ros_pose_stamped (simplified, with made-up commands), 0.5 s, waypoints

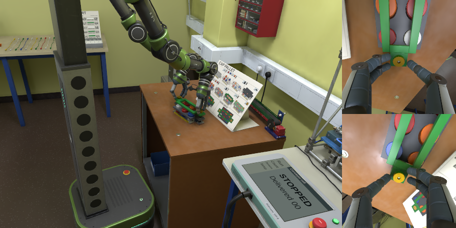R 513 -158 89, 1 1 -100, 82 57 1, 34, tips 0 -26 146, 12 25 147, -12 25 147. L 486 45 89, 1 1 -100, -100 -9 -1, 34, tips 0 26 145, 12 -25 147, -12 -25 147. Base. Camera -277 -1238 826, 42 76 -50, 88 -47 4
right_pose: {position: {x: 0.5128, y: -0.1581, z: 0.0894}, orientation: {x: 0.461, y: 0.887, z: 0.006, w: 0.004}}
right_gripper: {position: 0.0344}
right_thumb: {thumb_x: 0.0000, thumb_y: -0.0264, thumb_z: 0.1459}
right_index: {index_x: 0.0115, index_y: 0.0253, index_z: 0.1465}
right_middle: {middle_x: -0.0115, middle_y: 0.0249, middle_z: 0.1465}
left_pose: {position: {x: 0.4859, y: 0.0455, z: 0.0892}, orientation: {x: -0.738, y: 0.675, z: -0.002, w: 0.006}}
left_gripper: {position: 0.0341}
left_thumb: {thumb_x: 0.0000, thumb_y: 0.0261, thumb_z: 0.1450}
left_index: {index_x: 0.0115, index_y: -0.0253, index_z: 0.1466}
left_middle: {middle_x: -0.0115, middle_y: -0.0249, middle_z: 0.1465}
base: {forward: 0.0000, left: 0.0000, turn_left: 0.000}

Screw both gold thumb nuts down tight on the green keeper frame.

right_pose: {position: {x: 0.5139, y: -0.1597, z: 0.0883}, orientation: {x: 0.462, y: 0.887, z: 0.006, w: 0.004}}
right_gripper: {position: 0.0147}
right_thumb: {thumb_x: 0.0000, thumb_y: -0.0171, thumb_z: 0.1450}
right_index: {index_x: 0.0115, index_y: 0.0154, index_z: 0.1465}
right_middle: {middle_x: -0.0115, middle_y: 0.0150, middle_z: 0.1465}
left_pose: {position: {x: 0.4860, y: 0.0431, z: 0.0886}, orientation: {x: -0.737, y: 0.676, z: -0.003, w: 0.005}}
left_gripper: {position: 0.0178}
left_thumb: {thumb_x: 0.0000, thumb_y: 0.0195, thumb_z: 0.1460}
left_index: {index_x: 0.0115, index_y: -0.0154, index_z: 0.1466}
left_middle: {middle_x: -0.0115, middle_y: -0.0151, middle_z: 0.1465}
